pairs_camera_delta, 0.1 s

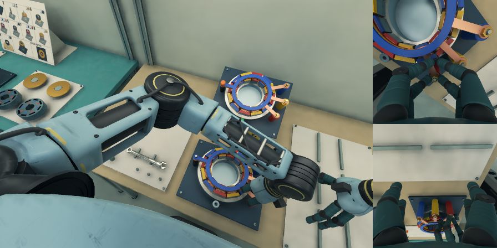R 380 219 505, -23 45 86, -38 77 -51, 112, tips 19 -66 132, 19 66 131, -19 66 131, -19 -66 131. L 210 212 535, -3 48 87, 94 -28 18, 3, tips 19 11 130, 19 -8 129, -19 -13 131, -19 13 130. Base. Camera 1529, 0 -55 -83

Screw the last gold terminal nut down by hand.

R: position x=+0 y=+0 z=+0 thumb thumb_x=+0 thumb_y=+0 thumb_z=+0 index index_x=+0 index_y=+0 index_z=+0 middle middle_x=+0 middle_y=+0 middle_z=+0 ring ring_x=+0 ring_y=-1 ring_z=+0 | L: position x=+4 y=-2 z=+1 rotation rx=+0.0 ry=+6.0 rz=+9.2 grip=-1 thumb thumb_x=+0 thumb_y=+1 thumb_z=+0 index index_x=+0 index_y=+0 index_z=+0 middle middle_x=+0 middle_y=+5 middle_z=-2 ring ring_x=+0 ring_y=-4 ring_z=-1 | base forward=+0 left=+0 turn_left=+0.0
